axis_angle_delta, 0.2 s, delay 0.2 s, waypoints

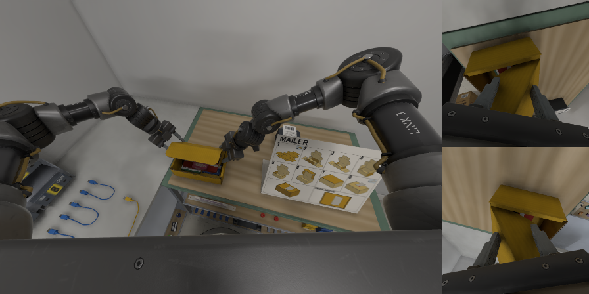R 487 -19 150, 19 43 -88, -95 -14 -27, 58. L 537 196 149, -3 -47 -88, 78 -56 27, 58. Base. Head -1 54. Camera 123 -2 714, 58 -1 -81, -2 -100 0

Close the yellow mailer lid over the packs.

right position: -0.4 0.1 -1.2; rotation: -0.04 -0.15 -0.99 0.3; gripper: 5.8
left position: -0.6 0.2 -1.4; rotation: -0.15 0.99 -0.04 0.5; gripper: 5.8
base: 0.0 0.0 0.0
